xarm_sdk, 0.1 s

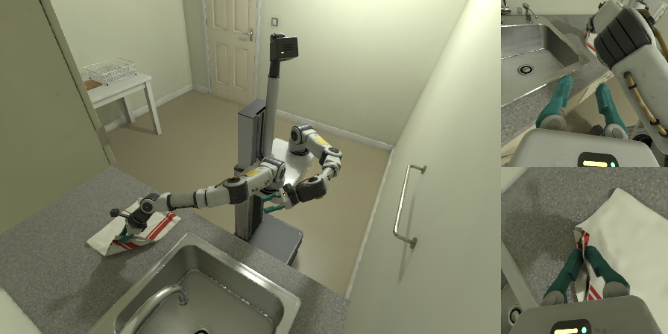R -277 -762 973, -37 -61 -70, -86 51 0, 3. L 156 -417 1113, -72 -60 -35, -65 76 4, 36. Camera 415 -995 1837, -38 66 -65, 85 52 3
right.set_servo_cartesian([-277.2, -762.4, 972.9, 179.9, -45.6, -120.7])
right.set_gripper_position(34)
left.set_servo_cartesian([155.8, -417.4, 1112.7, 174.0, -69.6, -133.7])
left.set_gripper_position(422)

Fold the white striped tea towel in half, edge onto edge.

right.set_servo_cartesian([-310.1, -733.8, 983.6, 179.5, -46.4, -121.8])
right.set_gripper_position(43)
left.set_servo_cartesian([155.7, -417.6, 1112.6, 174.1, -69.6, -133.8])
